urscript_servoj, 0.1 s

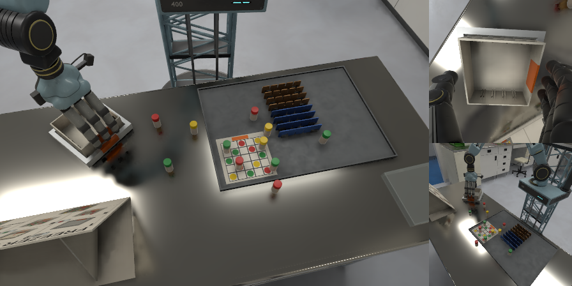R joints 43 30 14 116 -11 35 -73, 556 -308 952, 1 1 -100, 64 77 1, 152, tips 0 -89 176, 30 87 179, 0 87 178, -30 86 178. Torso joints 530. Camera 1022 31 1583, -51 2 -86, 4 100 0
servoj([0.7536, 0.5265, 0.2367, 2.0180, -0.1857, 0.6139, -1.2701])
rq_move(0)
set_thumb([0.000, -0.089, 0.176])
set_index([0.030, 0.087, 0.179])
set_middle([0.000, 0.087, 0.178])
set_ring([-0.030, 0.086, 0.178])
set_torso([0.530])

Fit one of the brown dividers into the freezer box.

servoj([0.7545, 0.4600, 0.2654, 2.0357, -0.1885, 0.6706, -1.3110])
rq_move(18)
set_thumb([0.000, -0.082, 0.176])
set_index([0.030, 0.082, 0.179])
set_middle([0.000, 0.081, 0.178])
set_ring([-0.030, 0.080, 0.178])
